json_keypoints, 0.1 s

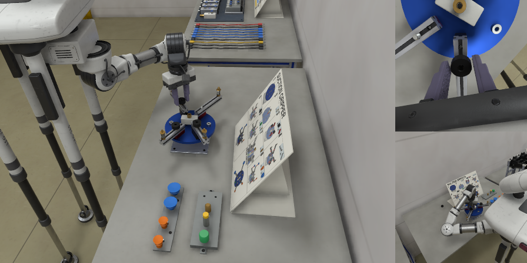R 544 -54 149, 1 -1 -100, -82 -58 0, 34. Base. Camera 661 -1060 820, -5 77 -63, 100 2 -5
{"arm": {"points": [543.5, -53.5, 268.6, 566.4, -38.5, 148.7, 522.2, -69.7, 148.5]}, "base": [0.0, 0.0, 0.000]}

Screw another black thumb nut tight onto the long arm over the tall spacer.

{"arm": {"points": [543.6, -53.3, 268.7, 570.3, -35.6, 148.8, 518.6, -72.2, 148.6]}, "base": [0.1, 0.1, 0.000]}
